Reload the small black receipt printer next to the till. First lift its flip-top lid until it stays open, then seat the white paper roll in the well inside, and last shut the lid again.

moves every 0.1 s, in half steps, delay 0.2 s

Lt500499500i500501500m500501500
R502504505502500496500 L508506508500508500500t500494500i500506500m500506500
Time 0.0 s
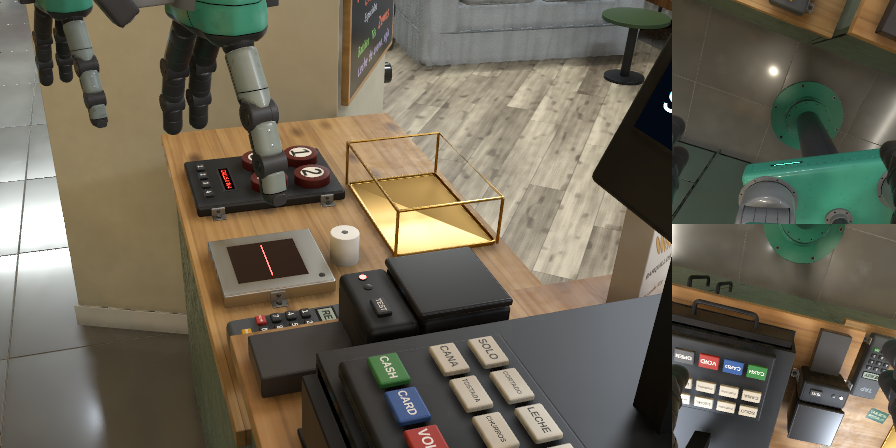C530 R480570391500600500445500584126t500425646i512574647m488574647e438508346 L429586461500600500555500416126t500575645i512426647m488426647e376513428

R506512516506502492500 L517516521501522498500t500488500i500512500m500512500
R512520532506504492500 L529530539502538496500t500489500i500512500m500512500
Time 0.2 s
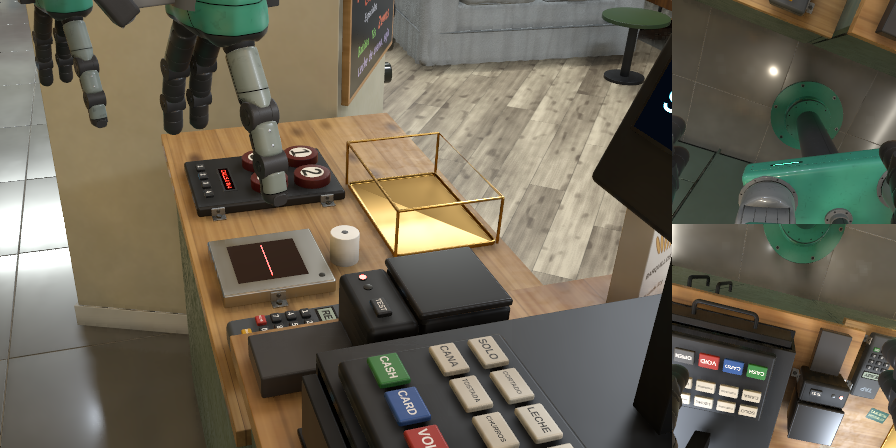C530 R480570391501600500445500584126t500425646i512574647m488574647e437508346 L430586461500600500553500415126t500573646i512428647m488428647e376513429

R520526544501506498500 L540542554503552497500t500491500i500511500m500511500
R527536553497508501500 L549550567504562495500t500493500i500511500m500511500
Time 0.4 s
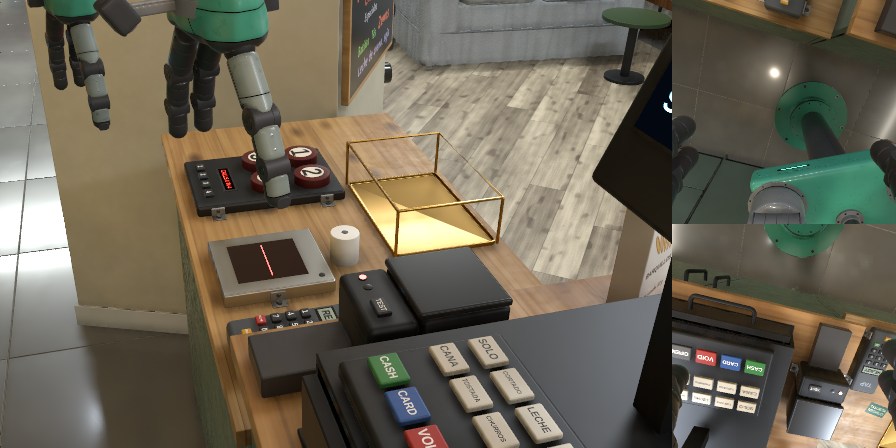C530 R481572394504600503446500584126t500425646i512574647m488574647e436509347 L433589465501600500542500409110t500564646i512437647m488437647e378514433

R531542559499508497500 L558556573504570495500t500494500i500510500m500510500
R532546562503508493500 L557556575507574494500t500494500i500504500m500504500
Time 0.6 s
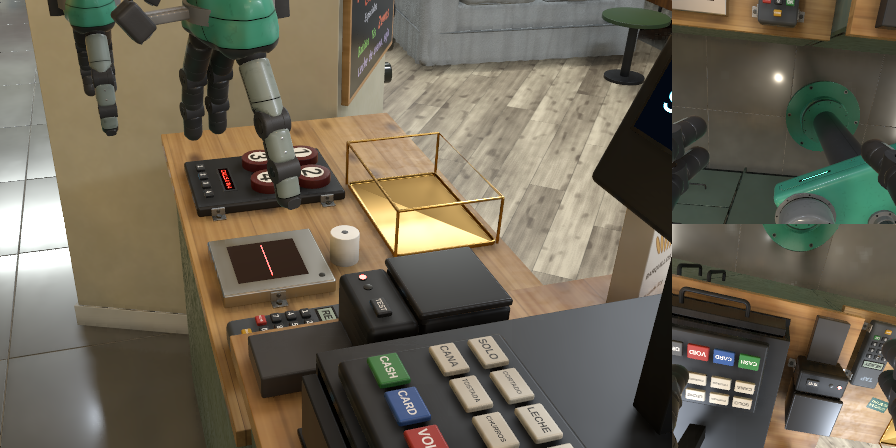C530 R484576400503600501449501586126t500425646i512574647m488574647e439510353 L438594472502600501521500402099t500560646i512443647m488443647e382517440

R535550561504510491500 L557560575509574495500t500493500i500503500m500503500
R536550557504510491500 L557560575509574495500t500500501i500504500m500504500
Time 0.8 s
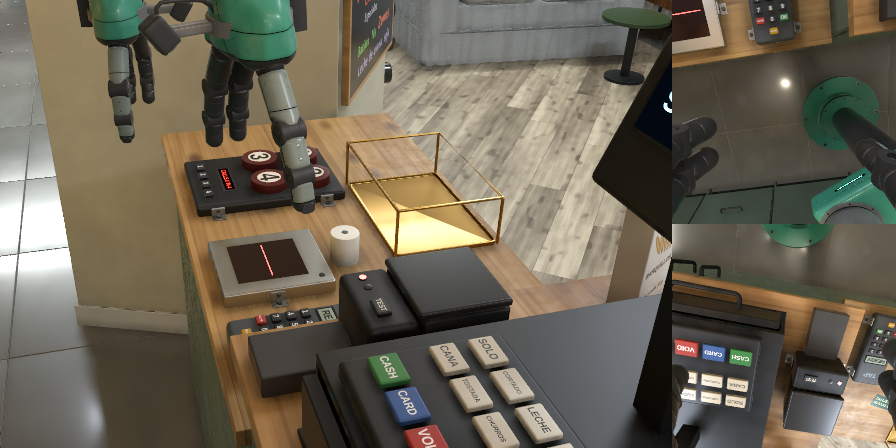C530 R487580406505600501451502587126t500425646i512574647m488574647e442511359 L443600480504600501495502400091t500556646i512448647m488448647e387520448

R538552558504508491500 L557560575509574495500t500489501i500514500m500514500
R537554555506508492500 L558562573509572495500t500499499i500501500m500501500
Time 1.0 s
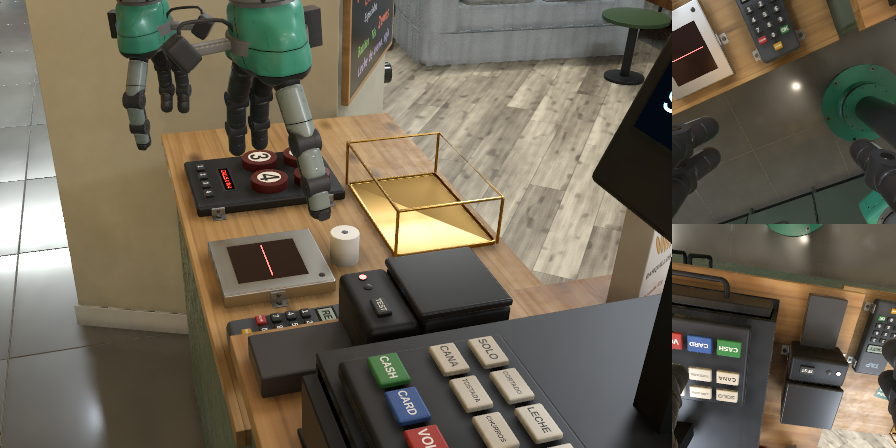C530 R491586413508600502455502589126t500425646i512574647m488574647e443513364 L449606488505600503469504405087t500553646i512450647m488450647e392524455

R540556554506508492500 L558562573511572496500t500493499i500503500m500503500
R540556552506508492500 L556562572512574497500t500503499i500494500m500494500
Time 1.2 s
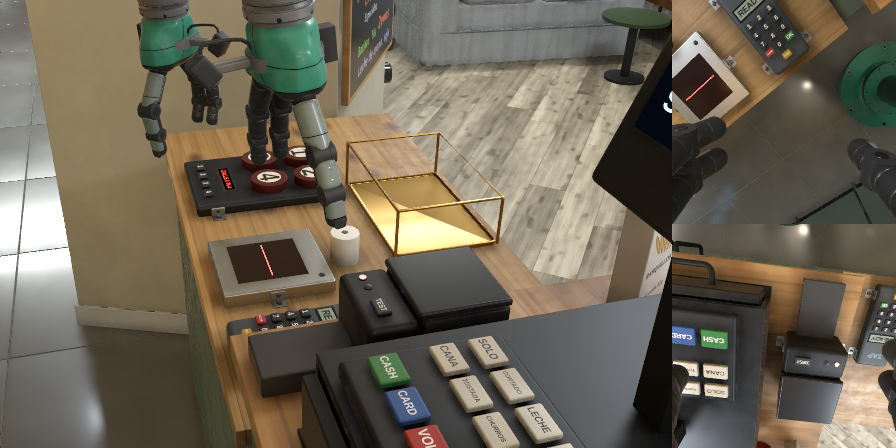C530 R495591419511599503457502590126t500425646i512574647m488574647e446516370 L455612495507600503446507416075t500549647i512456647m488456647e397529462

R541556551506510492500 L554566571512574497500
R541556546506510492500 L554566571513574495500
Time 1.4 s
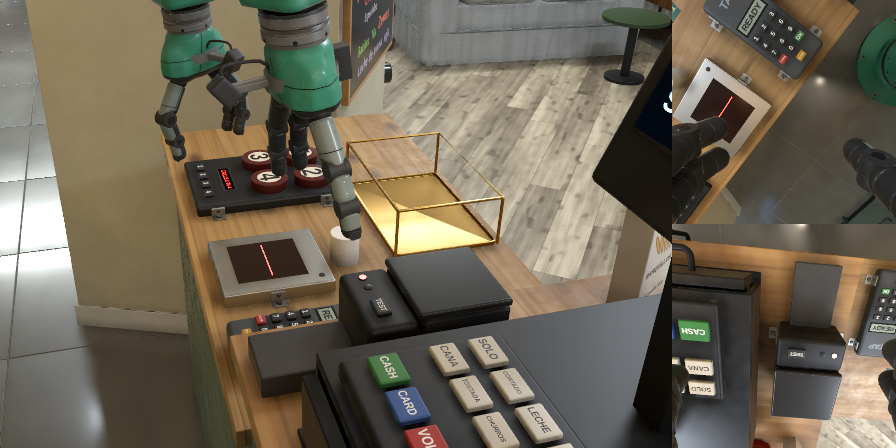C530 R499597424513599503460502592126t500425646i512574647m488574647e448518375 L461619503509600504426509434077t500548646i512454647m488454647e402535468

R542560544506508492500 L553568573515574496500
R542560540506508492500 L553568569514572497500
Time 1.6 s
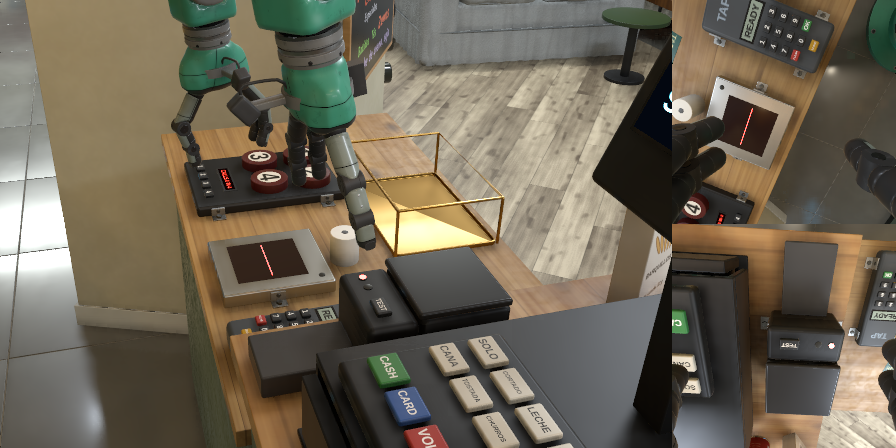C530 R503603429516599504464502593126t500425646i512574647m488574647e451521380 L466625511511599505411512456083t500551646i512451647m488451647e407541474

R540558537504508491500 L551572568516572498500
R537552531503508493500 L553570569516572498500
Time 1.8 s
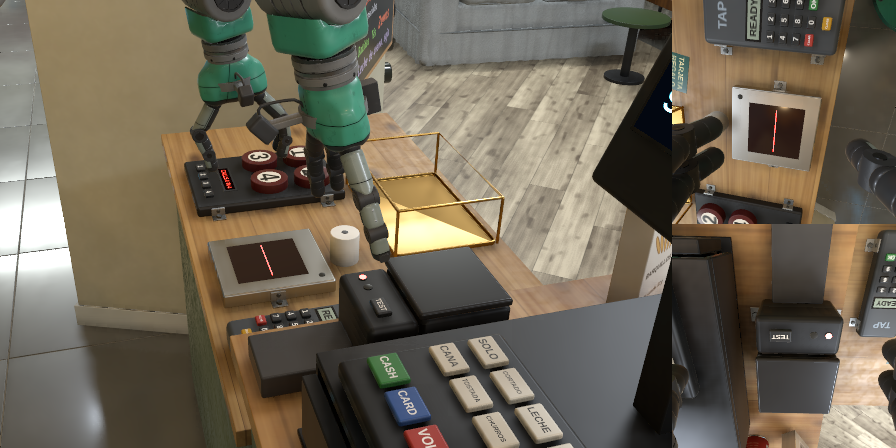C530 R507609434518598505466501594126t500425646i512574647m488574647e454524385 L472632518513599506403514481083t500551646i512451647m488451647e413547478

R531544524504506495500 L551572568518572499500
R523532517504504495500 L553572569518572499500
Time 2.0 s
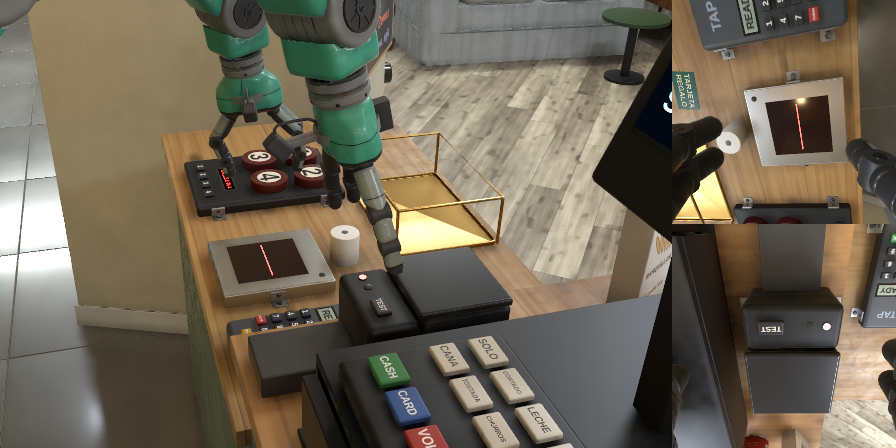C530 R511615437521598505469501595126t500425646i512574647m488574647e456527389 L477640525515599507401514507083t500551646i512451647m488451647e418555483

R516520513 L552574566518572499500
R508510506 L551574568520572498500
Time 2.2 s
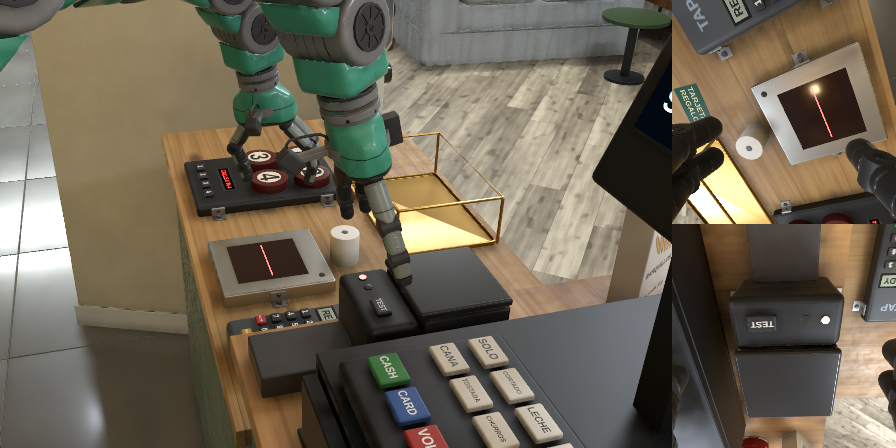C530 R514618439522597506471501596126t500425646i512574647m488574647e458529391 L482647532516598508406513533083t500551646i512451647m488451647e425563486

L549574567520572500500
L547566562520564500500
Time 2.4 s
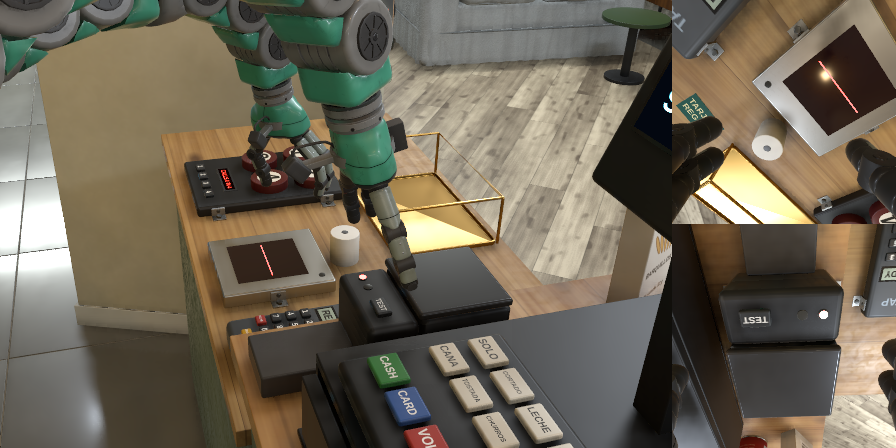C530 R515620440523597506471501596126t500425646i512574647m488574647e458530392 L487654539519598509418510556083t500551646i512451647m488451647e430571490

L540558552518556499500
L531542540514542497500
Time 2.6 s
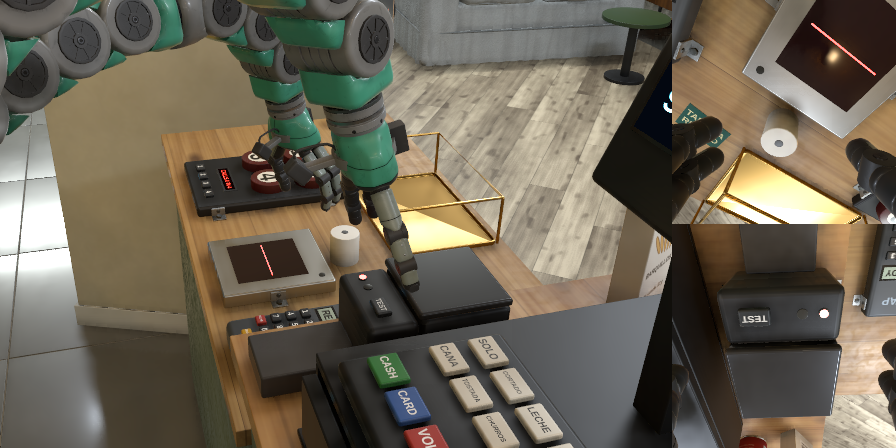C530 R515620440523597507471500596126t500425646i512574647m488574647e458530392 L492662546520598510434506575083t500551646i512451647m488451647e436580494

L518532528509528500500
L513512516507516499500
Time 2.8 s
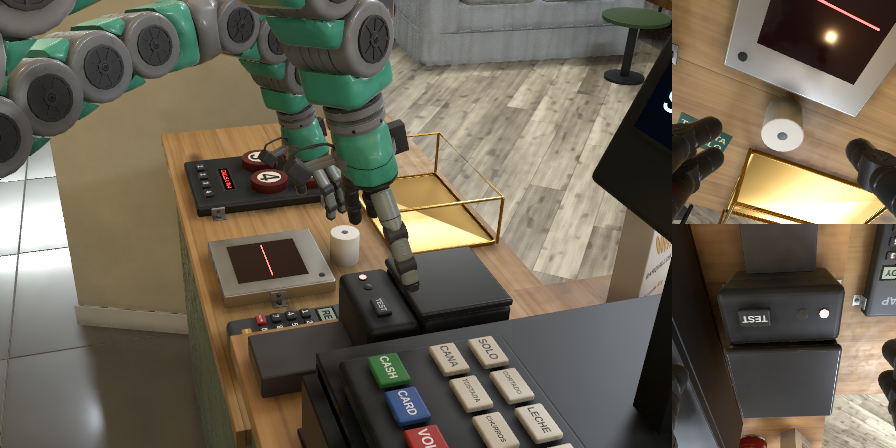C530 R515620440523597507471500596126t500425646i512574647m488574647e458530392 L495667550521597511447502585083t500551646i512451647m488451647e439586496

L506506507
hold
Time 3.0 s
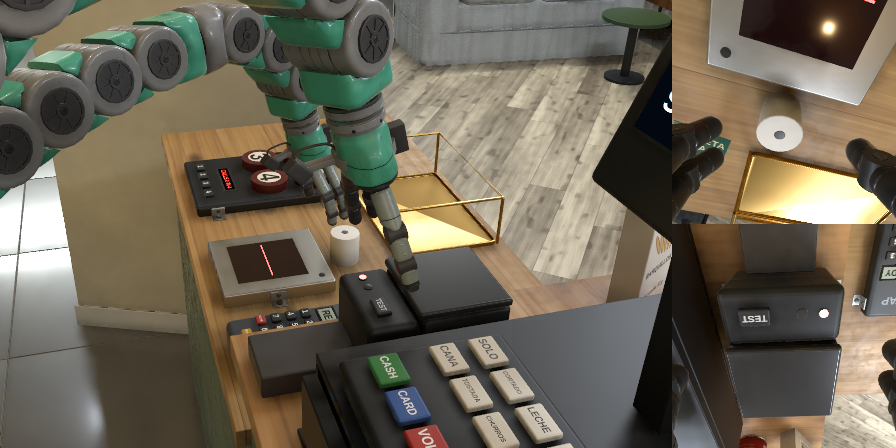C530 R515620440523597507471500596126t500425646i512574647m488574647e458530392 L497668552522597512453500588083t500551646i512451647m488451647e440589498

hold
R502502501 L503500499t500497500
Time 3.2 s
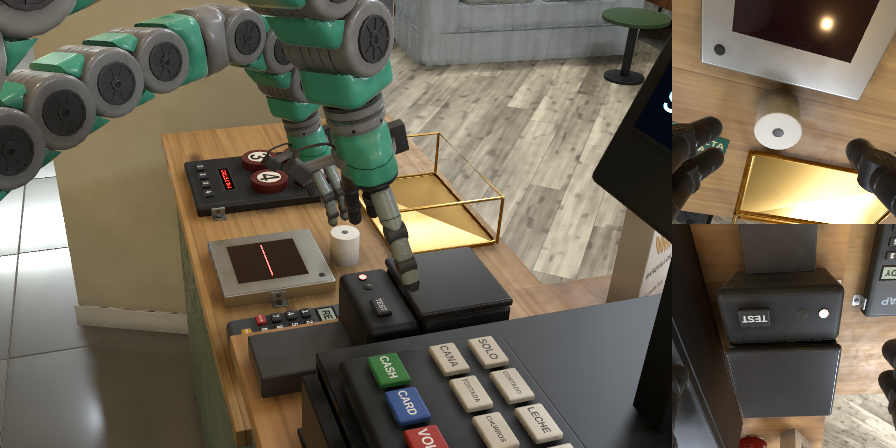C530 R515620440523597507471500596126t500425646i512574647m488574647e458530392 L497668552523597512453500588083t500551646i512451647m488451647e440589498

R510510502500502500500 L511512505499500502500t500494500i500504500m500504500
R522522505 L522526510498500504500
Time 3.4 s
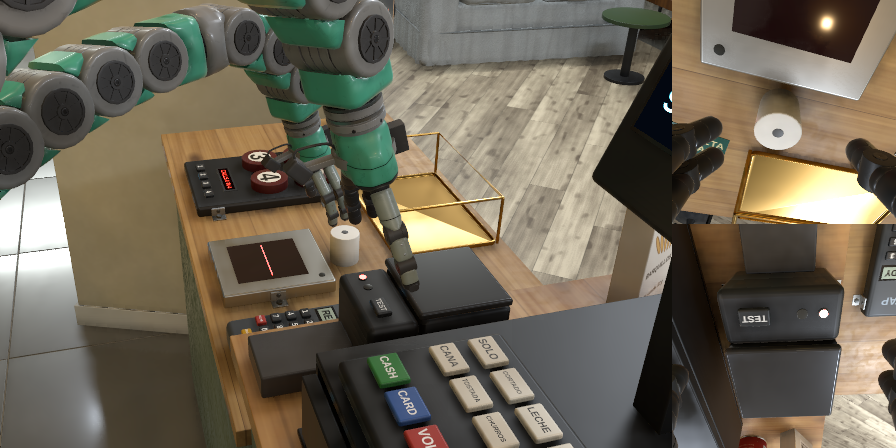C530 R515620440523597507471500596126t500425646i512574647m488574647e458530392 L497668552523597512453500588083t500551646i512451647m488451647e440589497

R530534506 L529542513498498506500i500504500m500504500e539572517
R534542508 L534548513498498506500t500501500i500501500m500501500e535578526
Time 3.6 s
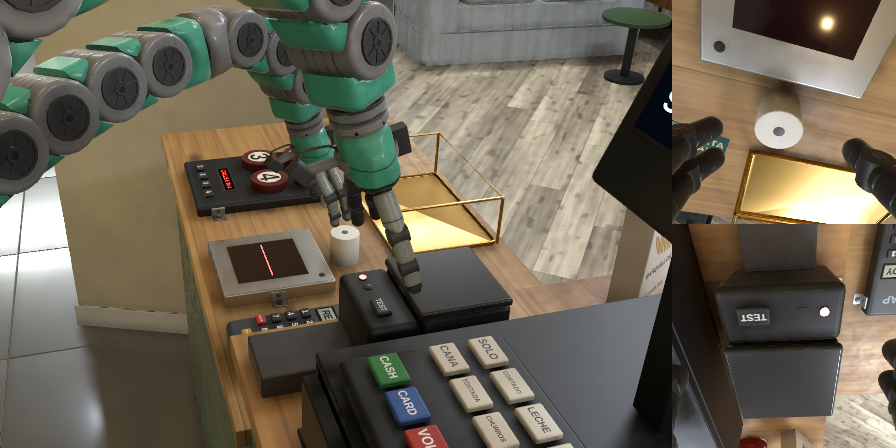C530 R517622441523597506472500596126t500425646i512574647m488574647e460531393 L499671553521597512453500588076t500547646i512453647m488453647e443594498

R530544506 L529556508498500504500t500497500i500503500m500503500e522570529
R524542506 L522554505t500499500i500504500m500504500e515560522
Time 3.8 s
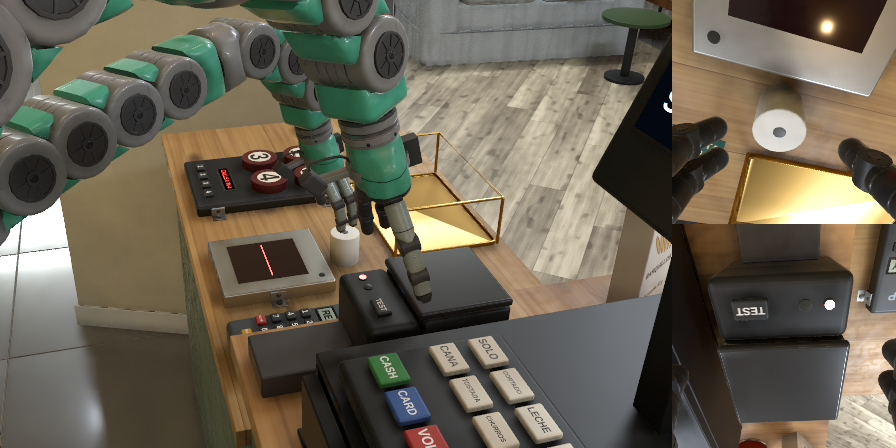C530 R520626442523597506472501596126t500425646i512574647m488574647e464534395 L503675555519598511452500588075t500546646i512454647m488454647e447602501

R516536503 L515542506500500500500t500497500i500504500m500504500e508546512
R510528502t500503500i500498500m500498500 L508536506t500495500i500506500m500506500e505536509
